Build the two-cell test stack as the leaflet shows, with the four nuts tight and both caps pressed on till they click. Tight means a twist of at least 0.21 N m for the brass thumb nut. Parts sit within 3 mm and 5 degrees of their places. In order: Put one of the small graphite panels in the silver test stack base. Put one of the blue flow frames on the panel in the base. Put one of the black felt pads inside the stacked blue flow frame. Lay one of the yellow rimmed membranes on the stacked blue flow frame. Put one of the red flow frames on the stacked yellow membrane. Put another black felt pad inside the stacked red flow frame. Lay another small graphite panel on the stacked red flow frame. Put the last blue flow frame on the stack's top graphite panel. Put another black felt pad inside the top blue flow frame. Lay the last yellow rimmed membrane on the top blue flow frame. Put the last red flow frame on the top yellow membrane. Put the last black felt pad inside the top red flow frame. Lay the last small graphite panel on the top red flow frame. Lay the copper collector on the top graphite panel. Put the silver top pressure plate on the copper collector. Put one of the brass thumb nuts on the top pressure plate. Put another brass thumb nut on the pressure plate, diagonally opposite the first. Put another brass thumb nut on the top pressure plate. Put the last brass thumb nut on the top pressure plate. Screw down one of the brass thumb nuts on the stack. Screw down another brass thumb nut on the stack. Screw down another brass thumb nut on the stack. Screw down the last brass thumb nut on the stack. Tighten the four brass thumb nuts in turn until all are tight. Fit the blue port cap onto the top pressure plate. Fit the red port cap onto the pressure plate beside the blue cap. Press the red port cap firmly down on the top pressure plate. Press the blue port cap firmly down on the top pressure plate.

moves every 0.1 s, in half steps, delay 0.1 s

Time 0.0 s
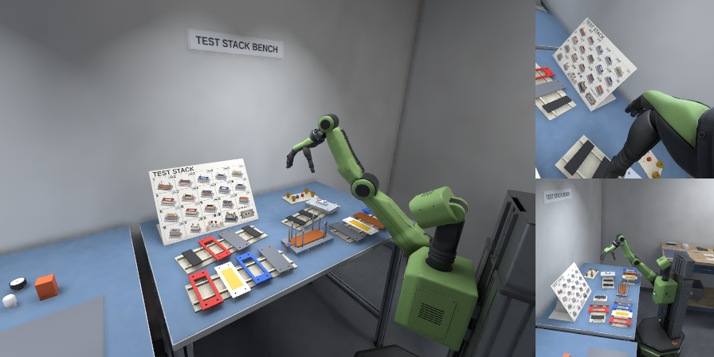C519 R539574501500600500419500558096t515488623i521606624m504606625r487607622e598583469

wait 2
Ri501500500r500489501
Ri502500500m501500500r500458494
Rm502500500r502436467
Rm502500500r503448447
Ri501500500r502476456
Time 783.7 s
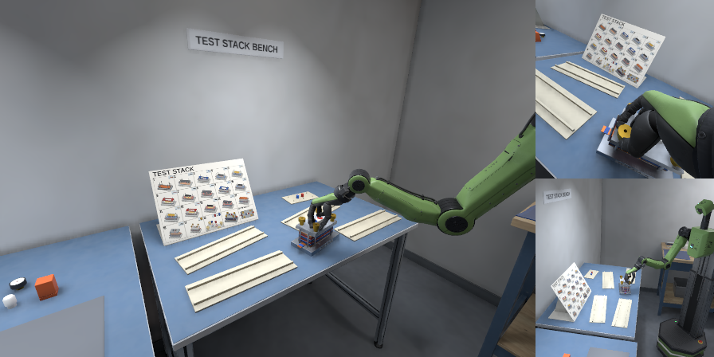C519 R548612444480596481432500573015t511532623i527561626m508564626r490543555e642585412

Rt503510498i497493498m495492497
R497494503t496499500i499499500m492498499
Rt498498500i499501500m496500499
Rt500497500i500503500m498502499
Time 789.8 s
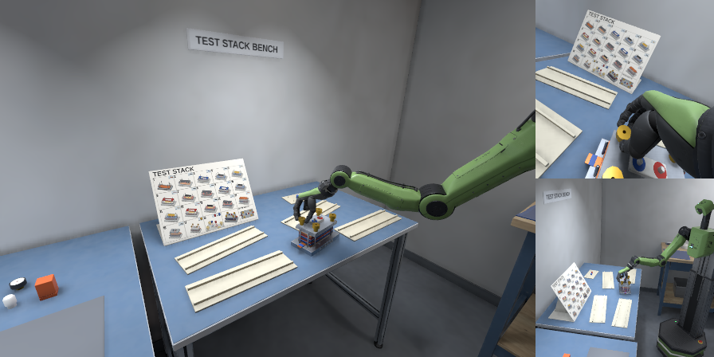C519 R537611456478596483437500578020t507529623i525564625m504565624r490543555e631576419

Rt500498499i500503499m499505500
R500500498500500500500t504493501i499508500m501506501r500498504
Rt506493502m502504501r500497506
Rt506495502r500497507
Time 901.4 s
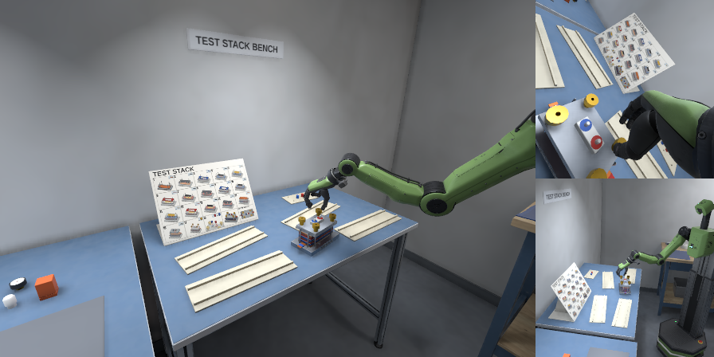C519 R555606472509597522409499541036t515522624i524572625m506572625r490540566e638577426

R511532510507492494500
R503524503
R500512500
R500504500500500500500
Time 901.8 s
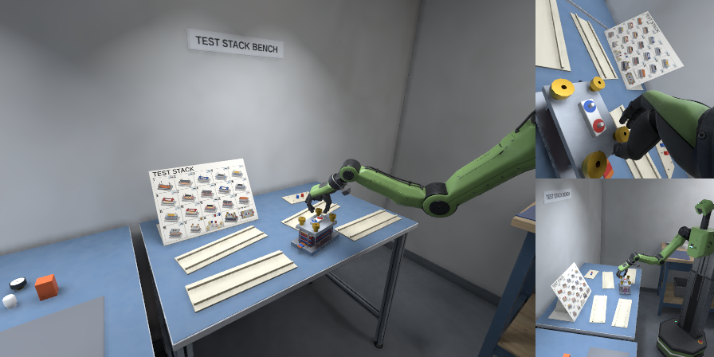C519 R556611474510596525407500538036t515522624i524572625m506572625r490540566e640579426

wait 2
Rt500504500i500496500m500496500
Rt500512500i500488500m500488500
Rt500512500
Rt500511500i499489500m500489500
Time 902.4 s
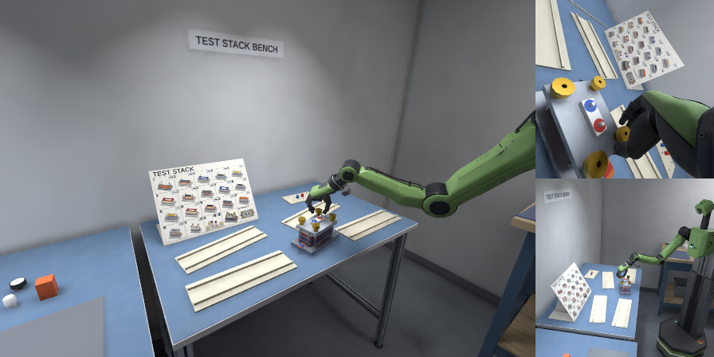C519 R556611474510596525407500538023t515527625i524565626m506565625r490540566e640578426

R498500500t501510497i499498499m500498498r500500499
R498502500499502502500t502525490i498492496m500491494r500500497
R500502500495508503500t504539480i497485492m499485490
R499498502491514504500r500500497
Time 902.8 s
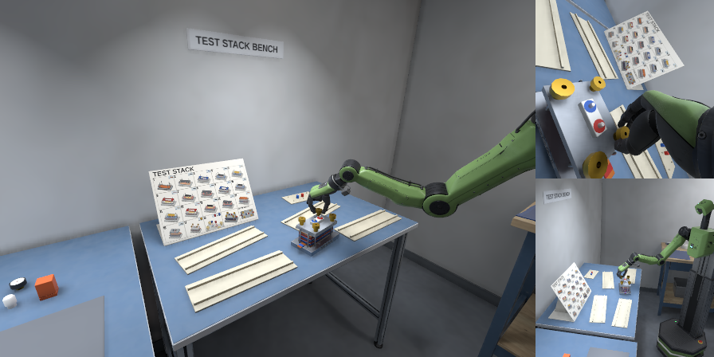C519 R556611474510597524408500539019t515529624i524563625m506564625r490540564e640579426

R497496505487524507500t504538482i497481493m499480491r500500497
R499496506482532510500
R500496508480536513500r500500497
R502496508481538515500i497484494r500500497
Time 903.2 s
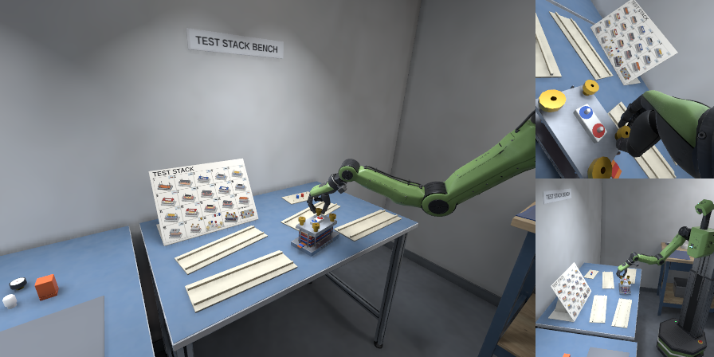C519 R556611473508599511417500556017t512530624i524561624m505564624r490540561e639577428

R504496509481538517500t509539481
R506496509484538518500t511539481r500501498
R506498509484538520500
R508498508484538520500
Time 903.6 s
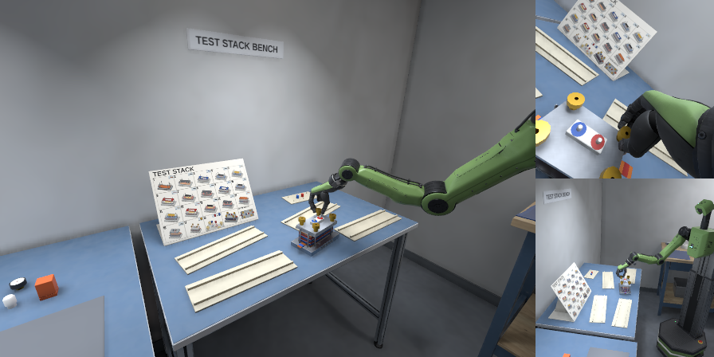C519 R556611474496600497435499576017t509530624i523559624m505565624r490541558e641578428

R510498508485536522500t514539481r500501499
R510500508485534524500
R510500506489530521500
R510500506491522514500t515539481r500501499
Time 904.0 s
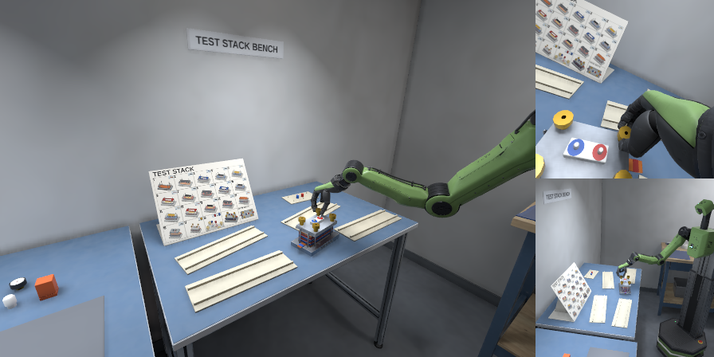C519 R556611474478597490455499589017t509531624i523559625m506565625r490542557e646580428

R507502504494512508500
R507502504
hold
hold
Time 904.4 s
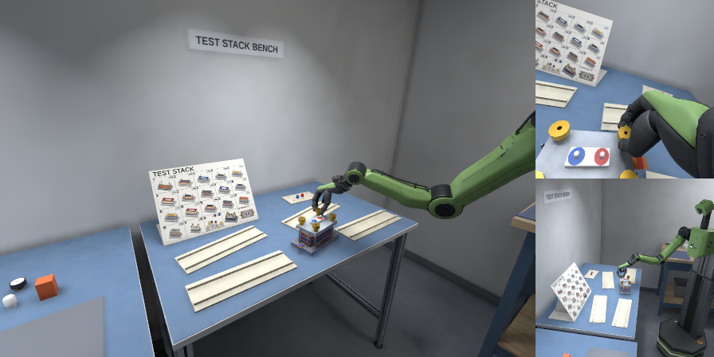C519 R556611474472595489461499592017t510531624i523560625m506565625r490543556e647581428

Rt512530488i498489496m500484494
Rt504511497i499496498m500494498
Rt500499500i500501500m500501500
Rt500498500i500502500m499502500
Rt500497500i500503500m499503500
Rt500497500i499503500m500504500
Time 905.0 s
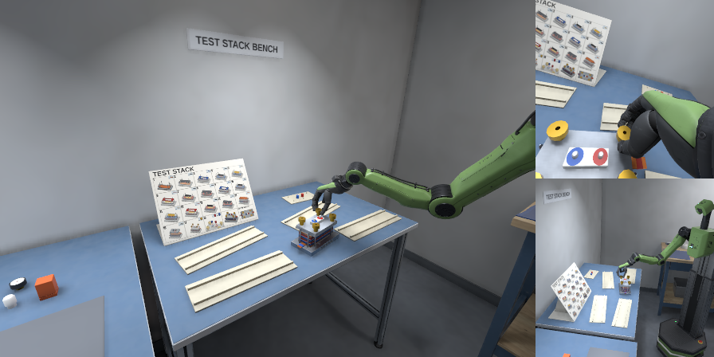C519 R556611474472595489462500592023t510527624i524563625m505567625r490543556e647581428

Rt502492500i500509500m500507500r500498504
R500500500t504494500i499509500m501504500r500499505
Rt504496500i500507500m501501500r500499505
R500498498t503500500i500502500r500499506
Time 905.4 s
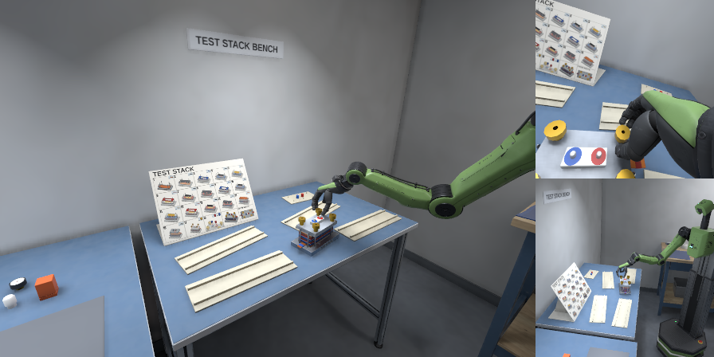C519 R557611475472595489462500592037t513521624i523573625m506573625r490541561e647581428

Rr500499505
R500498500i500499500
R500494500500500500500r500500502
R500482500
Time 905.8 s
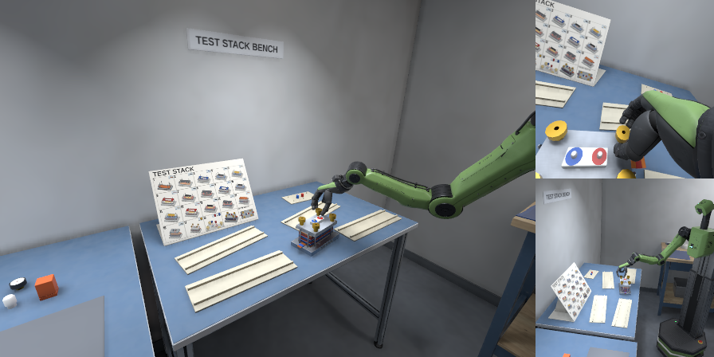C519 R557611474472595489462500592036t515521624i524572625m507572625r490540565e647581428

R502474500503498497500
R508472490512482489500
R513474476520464479500
R515484470525454474500
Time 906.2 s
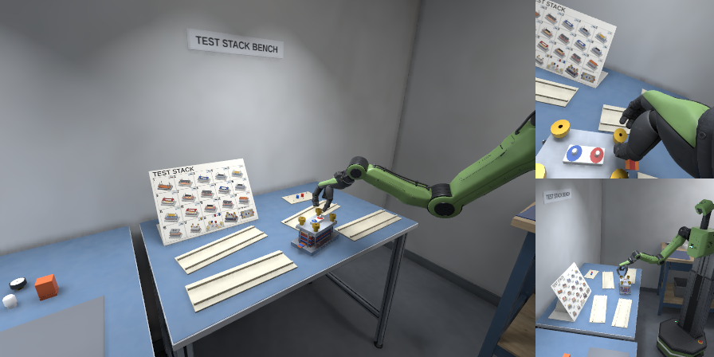C519 R559605472481598493450496586036t515521624i524572625m507572625r490540566e647581429

R517494467527450473500
R519500467527450475500
R519502467525450476500
R519500467525450474500
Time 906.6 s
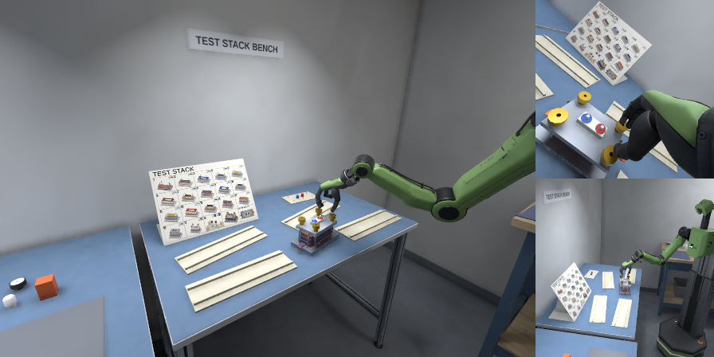C519 R563604466500600510421494560036t515521624i524572625m507572625r490540566e649583425

R517504469525450476500
R513518476518462481500
R509532486509476488500
R504534493
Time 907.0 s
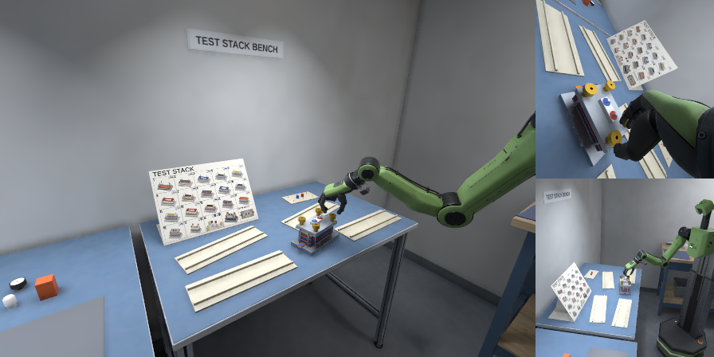C519 R567608462509596525406500535036t515521624i524572625m507572625r490540566e651586421

R500524498
R500514498
hold
R500502498500500500500
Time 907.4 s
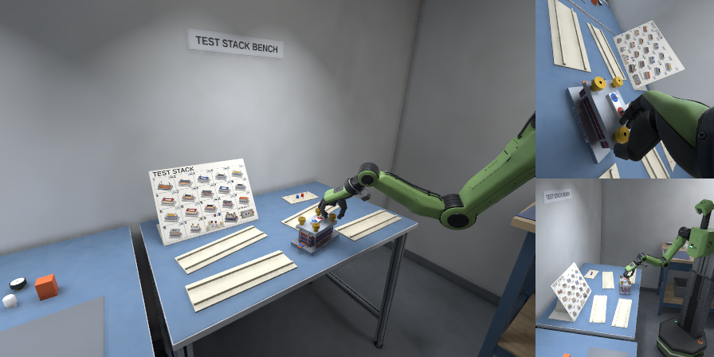C519 R567611462509596525406500534035t515521624i523571625m507572625r490540566e652586421

hold
Rt500503500i501497500m500497500
R500504500t500511500i501489500m500489500
hold
Rt500511500i500489500m500489500
Rt501506498i499499499m500499499
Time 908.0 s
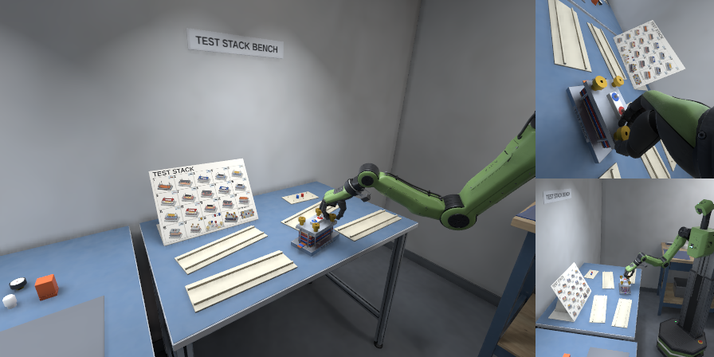C519 R567611462509596525406500534022t514527625i524563626m507564626r490540566e652586421

Rt503522492i498492496m499492495r500500497
R500502500498502500500t505535484i497485493m499486491
R498500500494508501500t505537482i497483493m499483491r500500497
R499498502491514504500t505538483i497481493m499482492r500500497
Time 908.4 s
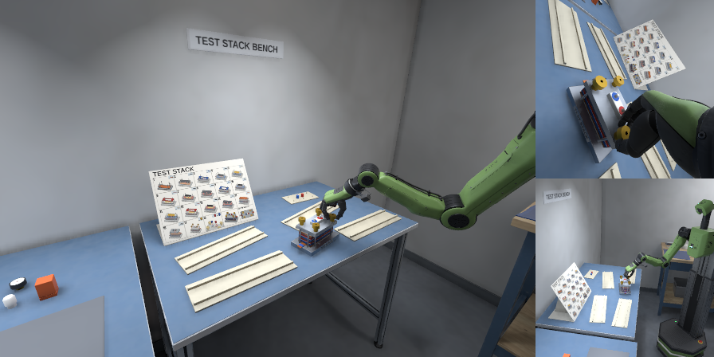C519 R567612462509597524407500536019t514529624i524563625m506564624r490540563e652586421

R499496502487524507500t506537483r500500497
R499496504482532510500t507537483r500500497
R499496506480536513500t509537482r500500497
R502496508480538513500
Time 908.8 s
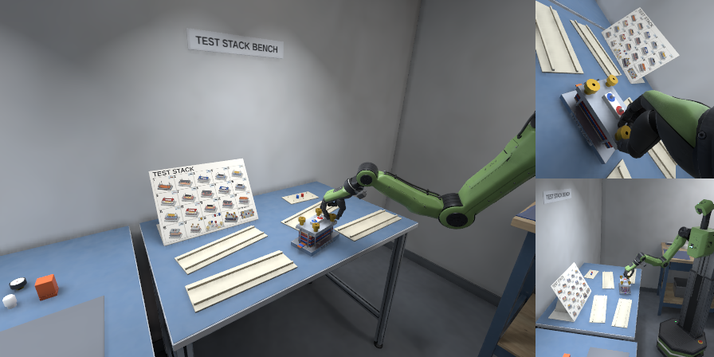C519 R567612462507599511415500553018t511529624i524561625m506564624r490540560e651586422

R504498507481538515500t510538482r500501497
R504498507483538516500
R506498509484536518500
R508498508484536520500t512537482i497486494m499480491r500501499
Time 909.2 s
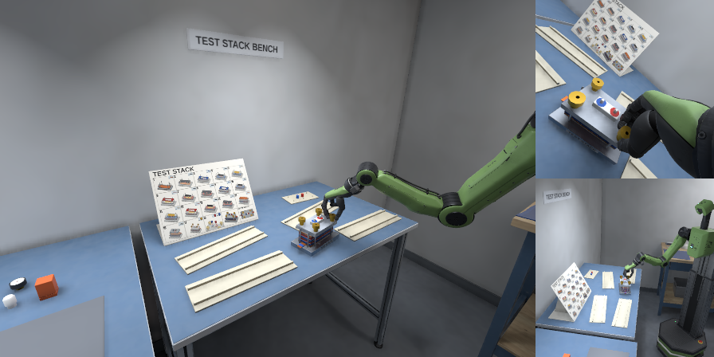C519 R567612462496600497433500574017t510530623i524559624m507564624r490541557e653586423

R508500508485536522500
R510500508485534522500
R510500506488528519500t515537482r499501499
R508502506491520514500t517536482m496478489
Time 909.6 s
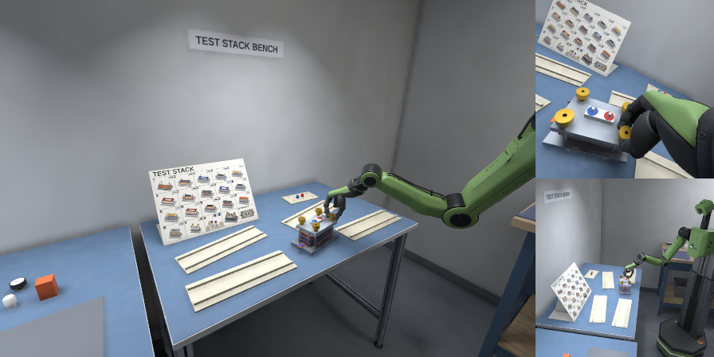C519 R567611462479597489452500588016t508531623i525558624m509566625r490542556e657587423

R508500506496512509500
hold
Rt518536482m497476489
hold
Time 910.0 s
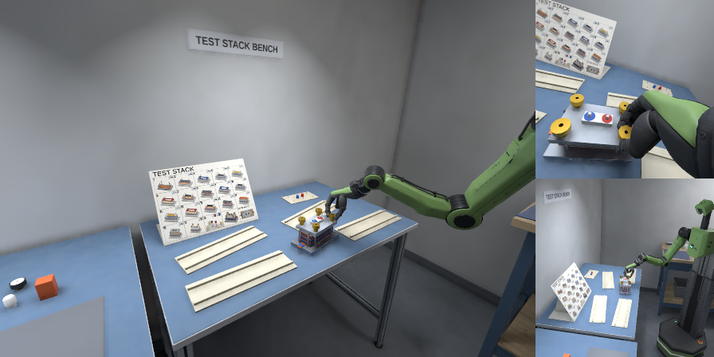C519 R567611462473595488458499591016t509531623i525559624m508566625r489543555e659588423

Rt514528489i497489495m496482492
Rt503511497i498496498m495493498
Rt497500500i499500500m498501501
Rt498499499i500501500m500502500
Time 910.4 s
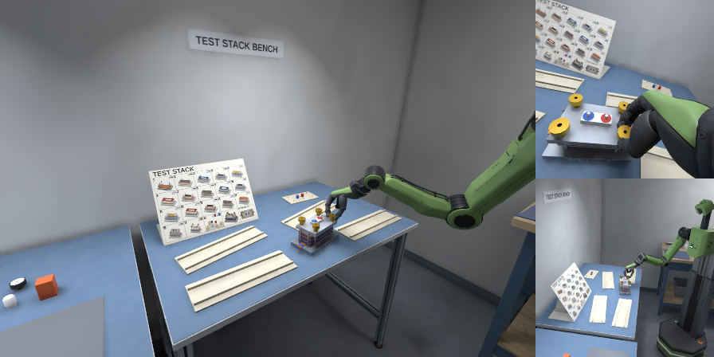C519 R567611462473595488458500591018t510530623i525560625m508566625r489543555e659587423

Rt499498499i500503500m500504500
Rt499498499i500503499m500505499
Rt502493500i500509500m499506500r500498504
R500500498t505493501i500510500m498503500r501497506
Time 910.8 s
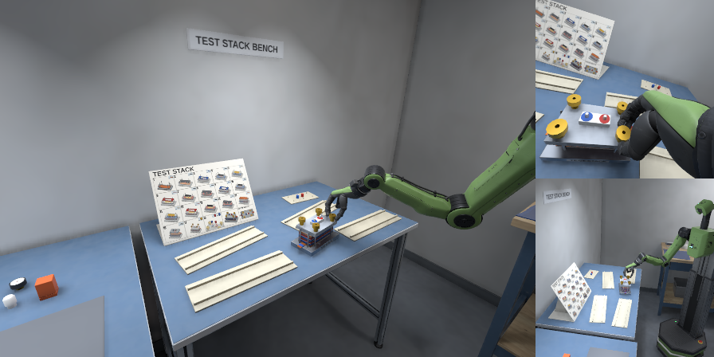C519 R568611463472595488459500591026t509526623i525564625m509570625r489543555e659587424

R500500498t505495502i499508501r501498508
Rt503499501i498503500
Ri499500500r500500504
R500498500t501501500r500500503
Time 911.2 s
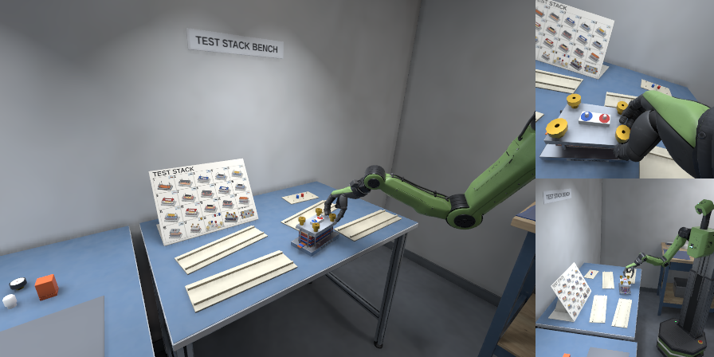C519 R568611463473595488459500591037t514521624i524573625m507573625r490540564e659587423

R500492500500500498500
R500478498
R496468499503496497500
R470472495512474489500
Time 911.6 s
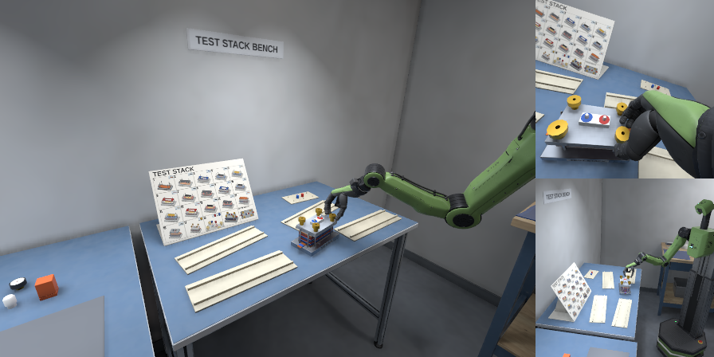C519 R568608463474596488459500591036t515521624i524573625m507573625r490540566e658587424

R442480489520452481500
R428490484526442479500
R427498480528438479500
R431500479530436479500
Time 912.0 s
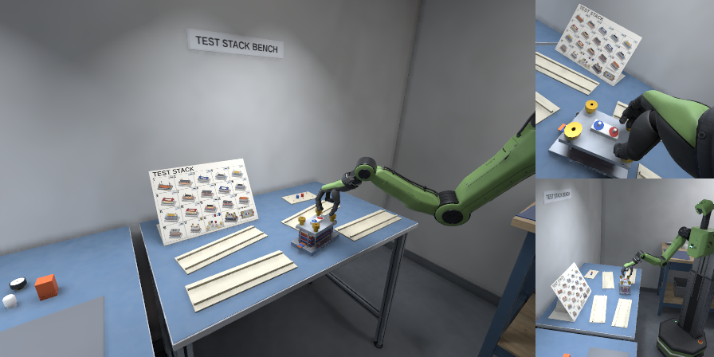C519 R556605461489599497429495571036t515521624i524573625m507573625r490540566e643582421

R433498479530436481500
R433500477530438481500
R435502476531440482500
R450516481525452486500
